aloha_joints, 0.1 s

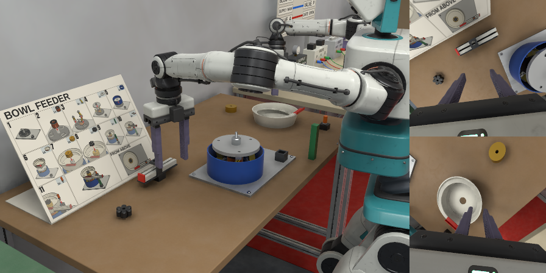R joints 98 67 -100 77 -72 91 -10, 465 -426 90, -9 24 -97, 33 -91 -26, 30. L joints 113 44 -121 79 -70 79 1, 536 311 104, -1 -2 -100, -47 -88 2, 70. Torso joints 326. Base. Camera -4 1279 640, 38 -84 -39, -91 -42 0
[1.968, 0.767, -2.109, 1.386, -1.219, 1.383, 0.015, 0.55, 1.715, 1.167, -1.743, 1.341, -1.253, 1.594, -0.183, 0.24, 0.326, 0.000, 0.000, 0.000]

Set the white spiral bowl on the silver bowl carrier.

[1.921, 0.788, -2.124, 1.252, -1.230, 1.374, 0.043, 0.55, 1.715, 1.167, -1.744, 1.340, -1.253, 1.594, -0.183, 0.24, 0.326, 0.000, 0.000, 0.000]
